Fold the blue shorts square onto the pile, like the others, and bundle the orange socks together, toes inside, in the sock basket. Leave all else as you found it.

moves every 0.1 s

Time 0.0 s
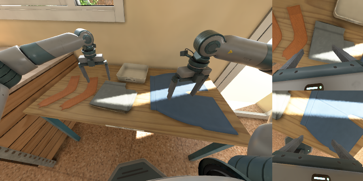C545 R561594333500600500598500518128e641542311 L435601377500600500598500518128e381543312 E489544

R499499499 L499499499
E490499
E466498
L500499499 E432496
E401494
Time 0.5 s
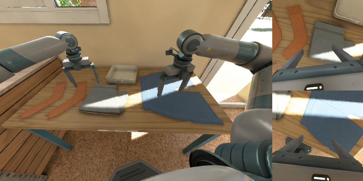C544 R542594342500600500594500535128e625543334 L411601364500600500594500535128e369543290 E479544

R500499499 E382492
E379492
E394493
E425495
hold
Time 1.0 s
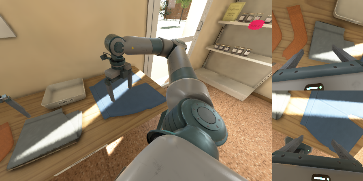C542 R476595347500600500561500579128e551543384 L354602296500600500561500579128e357544212 E448541

hold
hold
hold
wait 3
E508501
E530504
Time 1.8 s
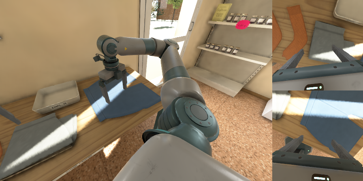C542 R473595346500600500559500581128e547544386 L352602292500600500559500581128e358544208 E446541

E562508
E596513
E622517
E634518
E632518
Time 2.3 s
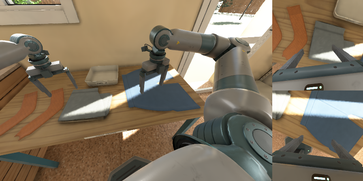C546 R532594346500600500590500543128e615542345 L400600355500600500590500543128e364543279 E474545

E615516
E585512
E550507
hold
hold
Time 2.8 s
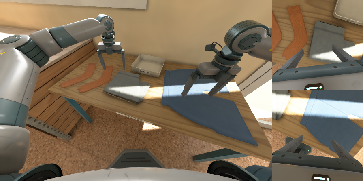C549 R578593322500600500600500501128e653541286 L463599387500600500600500500128e398542332 E500549

hold
hold
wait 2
B500499499
B502492494
B504480487
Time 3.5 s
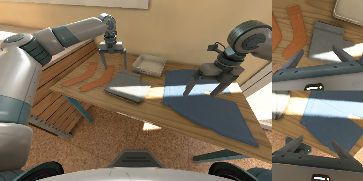C549 R579592321500600500600500500128e655541285 L464599387500600500600500499128e400542334 E500549

B506467479
B508456471
B510447465
B510441461
B510438458
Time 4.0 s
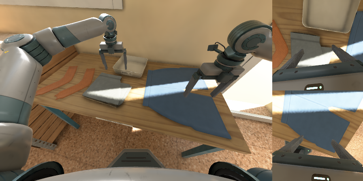C549 R579593321500600500600500500128e654541284 L464599387500600500600500499128e399542333 E500549

B511438457
B511440459
B510444462
B508451467
B507460473
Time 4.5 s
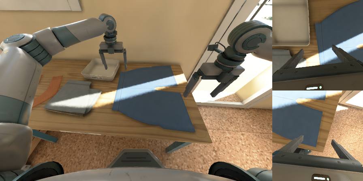C549 R578593321499600500600501500128e653541284 L464599387499600500600501499128e398541333 E500549

B505472480
B503484489
hold
hold
hold
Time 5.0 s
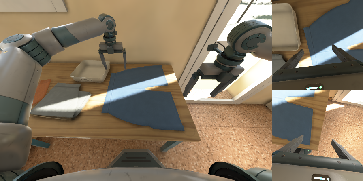C549 R578593321500600500600500500128e653541285 L464599387500600500600500499128e398542333 E500549

hold
hold
hold
hold
hold
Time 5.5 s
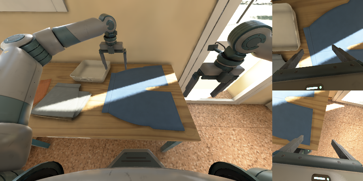C549 R579593321500600500600500500128e654541284 L464599387500600500600500499128e399542333 E500549

R497499509501500500460 L499501501501500500460
R495499519502500500460 L498503503501500500460
R493500529502500500460 L497505505502500500460
R492500535503500500464 L497506506502500500464
R491500540504500500500 L496506506502500500500
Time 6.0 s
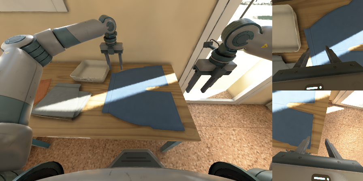C549 R577593330500600502600500500056e651541290 L464601389500600502600500499056e399542333 E500549

R490500544504500500500e483498525 L497507507502500500500
R489501549505500499500 L496508509503500500500
R489502553505500499500 L496509510503500500500
R488503556506500500500 L495509510504500500500
R487504557506500500500 L495509510504500499500
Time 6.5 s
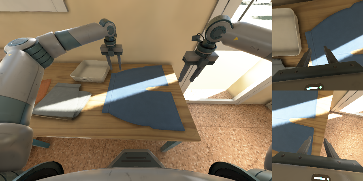C549 R573594353500600507600500500056e643541301 L462605393499600505600501499056e399545333 E500549

R487504557507500500500 L495509510504500499500
R487505556507500500500e474500527 L495509510503500500500
R488506555506500500500e475501525 L495510511504500500500
R488506555506500500500 L496510511504500500500
R488507554507500500500 L495510511504499500500
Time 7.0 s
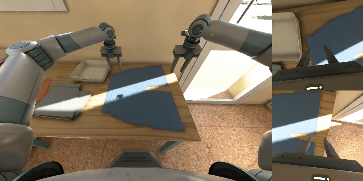C549 R567597378500599515600500500056e632542313 L460609398500599511600500499056e398547333 E500549

R488508553507500500500 L495509511503499500500
R488509552507500499500 L495509510503500500500
R488509553506500499500 L496510511504500500500
R488510552506500499500 L496510510504500500500
R488510551506500500500 L495510511504500500500
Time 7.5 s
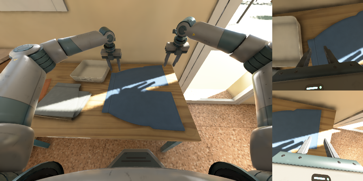C549 R562601402500597523600500500056e619545324 L458614404500599516600500500056e398550333 E500549

R489511550507500500500 L495509511504500500500
R489512549506500500500 L495509511504500500500
R489516547505500500500 L496509510
R489520544504500500500 L496509510503500500500
R490524541 L496509509503500500500
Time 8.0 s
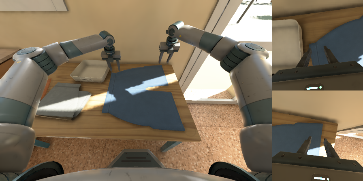C549 R557608424500596529600500500056e603549332 L457619409500598521600500500056e398553333 E500549

R491526537503500500500 L497507509504500500500e502503501
R492526532503500500500 L497506508
R493524527 L497505507503500500500
R494521523503500499500 L498505505
R495517519 L498504504502500500500
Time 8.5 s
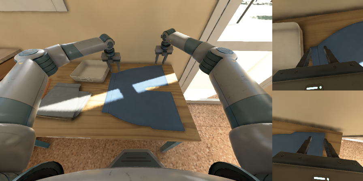C549 R554620438500595531600500500056e586555338 L455623413500597525600500500056e398555333 E500549

R497510512
hold
L500499499
hold
hold
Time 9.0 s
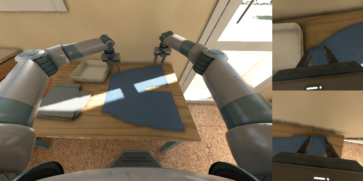C549 R553623442501595532600499500056e581557339 L455623413500597526600500500056e397555333 E500549

hold
hold
R500498498
R501497497 L501498498
hold
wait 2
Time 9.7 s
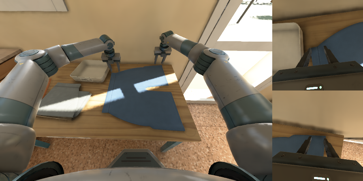C549 R553623442501595533600499500056e582557339 L455623413500597526600500500056e397555333 E500549

hold
R499503499 L500502499
R499506499 L501506499
R500510499 L501510499
R500512499 L501512498
R500514499 L501513498
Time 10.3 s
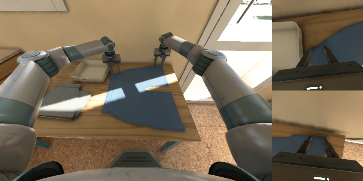C549 R553626442501595533600499500056e581559339 L455627413500597526600500500056e398557333 E500549

R500514499 L501513499
R500512499 L501512499
R500509499 L501510499
R500505498
hold
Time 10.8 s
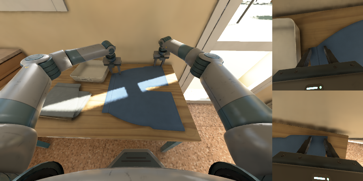C549 R553631442501595533600499500056e580561339 L456631413500597526600500500056e398560333 E500549

hold
hold
R498501498500500500490 L503501499500500499490
R496501498500500500490 L505501499500500499490
R496501498500500500497 L505502499500500500497
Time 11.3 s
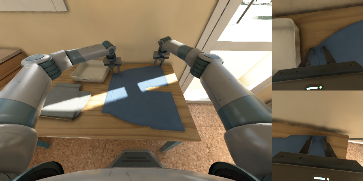C549 R552631442501594533600499500044e580562339 L456631413500597526600500500043e398560333 E500549

hold
hold
hold
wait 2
R497501499500500501490 L503501499500500499490
R495501499 L505501499
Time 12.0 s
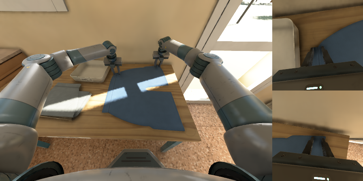C549 R551631442500594533600500500034e580562339 L457631413500596526600500500034e399560334 E500549

R495501498500500500497 L505502499500500499496
hold
hold
hold
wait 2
R497501499499499500490 L504502499500500500490
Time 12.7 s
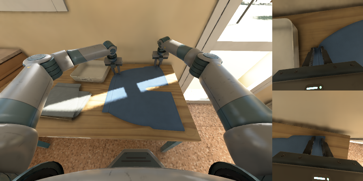C549 R551631442501594533600499500031e579562340 L458631413500596526600500500031e400560334 E500549

R495501499499499500490 L506502499500500500490
R495501499500500500496 L505502499500500500490
L502502499500500500496
R499501498 L501502499500500499490
hold
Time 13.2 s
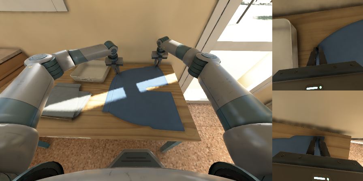C549 R549631443501594533600499500018e577562340 L459631413500596526600500500010e401560334 E500549

L500502499499500499509
hold
hold
hold
R497501498500500501491 L503501499500500500490
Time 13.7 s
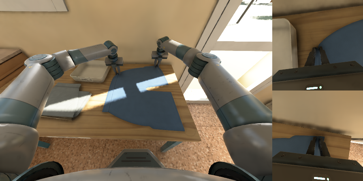C549 R549631442501594533600499500018e578562340 L459631413500597526600500500019e401560334 E500549

R495501498500500501491 L505501499500500500490
R495501498500500500494 L505501499500500500495
R496501498499500500495 L503501500500500500495
R498501498499500500495
hold
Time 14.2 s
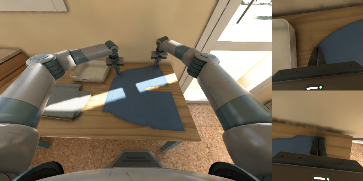C549 R548631442500595532600500500004e576562340 L461631413500597526600500500005e402560335 E500549

hold
L501501499500500500490
R500501499500500500490
hold
hold
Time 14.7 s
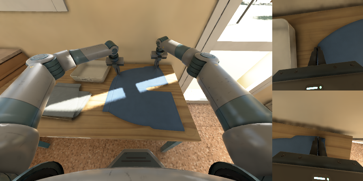C549 R548631442500595532600500500004e576561340 L461631413500597526600500500005e402560335 E500549

R500501498
hold
hold
R500493496 L501498499501500500500
R500485494501500500500 L500495498
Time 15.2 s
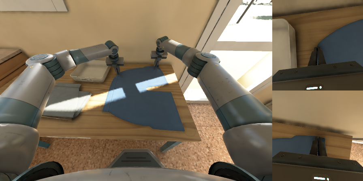C549 R548630442500595532600500500004e577561340 L461631413500597526600500500005e402560334 E500549

R500475491 L500490496502499500500
R500468488 L500486495e497492499
R499463485501500501500 L500483493502500500500e496491499
R500461482 L500482493502500500500e496490499
R500460478501500500500 L500481492502500500500
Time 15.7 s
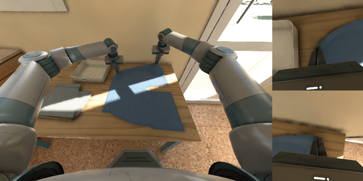C549 R547616436500594535600500500004e587554338 L461625411500596529600500500005e399557333 E500549

R500459475 L501480492502500500500
R500459473 L500481491502500500500
R500460471500500500500 L500481490502500500500
R501463469 L500481490502500500500
R500464468500500500500 L500482490502500500500
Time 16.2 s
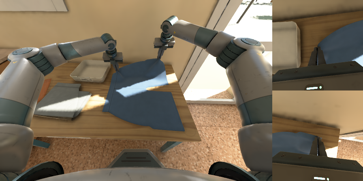C549 R547599424501593536600499500004e599545334 L461617407500595532600500500005e395552332 E500549

R500465467 L500483489502500500500
R500466467500500501500 L500483489502500500500
R500467465 L500482489502500500500
R500470465501499500500 L500483489502500500500
R500473466 L500485489502500500500
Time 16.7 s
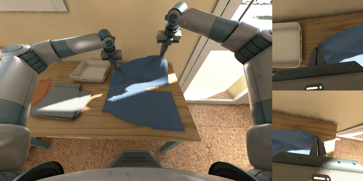C549 R547584409500593538600500500004e609537328 L461609402500593536600500500005e391549330 E500549

R500476469 L499487489
R500480474 L499489491501500500500
R500484478 L500491492
R500491486 L501494495501500501500
hold
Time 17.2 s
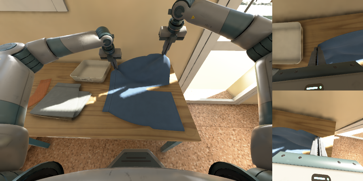C549 R547577400500593537600500501004e614533325 L461606399500593537600500500005e389547329 E500549

L500498499
hold
hold
hold
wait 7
L500499500 B499500500
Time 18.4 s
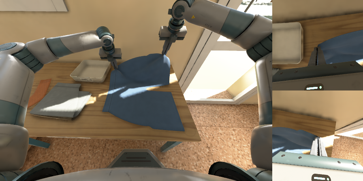C549 R547577400500593537600500501004e614533325 L461606399500593537600500500005e389547329 E500549

R500498501 L500499502e502499501 B498500500
R500498504 L500499504e504498502 B496500500
R500498506 L500498506 B493500500
R500499508 L500499508 B491500500
R500498510 L500498510 B490500500
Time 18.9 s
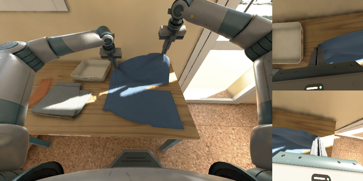C549 R547577402500593537600500501004e613533326 L461606402499593537600500500005e390546330 E500549

R500499513 L500499512 B488500500
R500500515 L500499514 B487500500
R500499515 L500499515501500500500 B486500500
R500498516 L500498517 B485500500
R500498517 L500499518 B484500500
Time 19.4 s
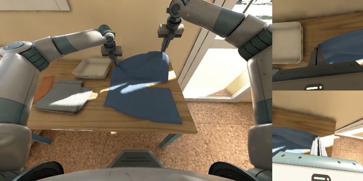C549 R547578410500593537600500501004e609533328 L461606409500593537600500500005e394547332 E500549

R500498517501501500500 L500498518 B484500500
R500499517 L500499518 B484500500
R500499518 L500499517 B484500500
R500499517 L499499517 B485500500
R500498516 L500498516 B486500500
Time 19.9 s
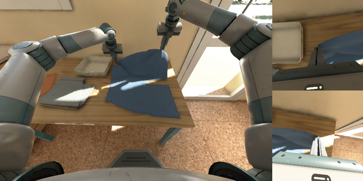C549 R547577418500593537600500500004e603533331 L461606418500593537600500500005e399548334 E500549

R500499515 L500499515 B487500500
R500499514 L500499514 B488500500
R500499512 L500498512 B489500500
R500498510 L500498510e510498503 B490500500
R501499508 L499499508 B492500500
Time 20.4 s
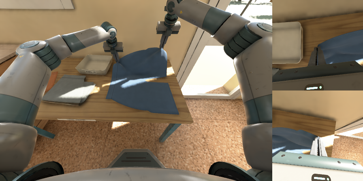C549 R547578424500593537600500500004e598533333 L461606424500593537600500500005e404548336 E500549

R500499505 L499498506 B495500500
R500499503 L500499504 B497500500
hold
hold
R500498499
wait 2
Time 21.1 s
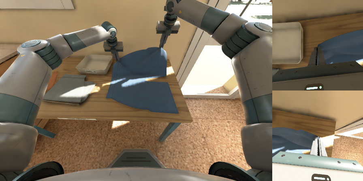C549 R547578426500593538600500500004e597533333 L461606425500593538600500500005e405547336 E500549

hold
B499500500
B492500500
B480500500
B467500500
B456500499
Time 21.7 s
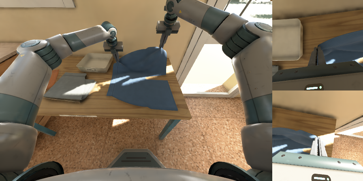C550 R547578425500593537600500500004e597533331 L461606425500593537600500500005e405547334 E500549

B447500499
B440500499
B437500499
B438500499
B441500500
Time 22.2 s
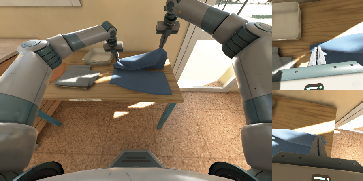C549 R547577426500593538600500500004e597533333 L461605425500593538600500500005e405547336 E500549

B446500500
B455500499
B466500499
B478500500
B490500500
